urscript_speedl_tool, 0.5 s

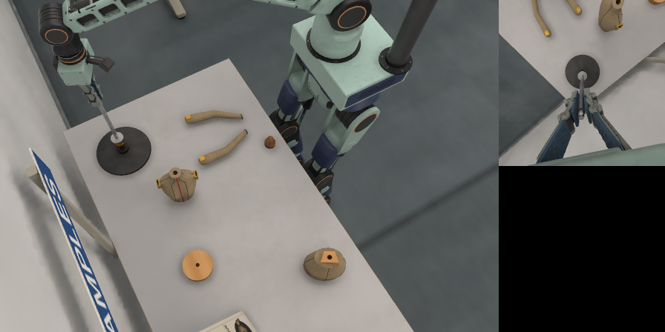R -396 1026 676, 1 100 1, 5 1 -100, 10. Base. Camera 1344, 1 91 42, 100 -1 0

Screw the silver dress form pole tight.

speedl(in_tool([0.000, 0.000, 0.000, -0.01, 0.02, 1.50]), a=5)
rq_move(255)
set_base([0.000, 0.000, 0.000])
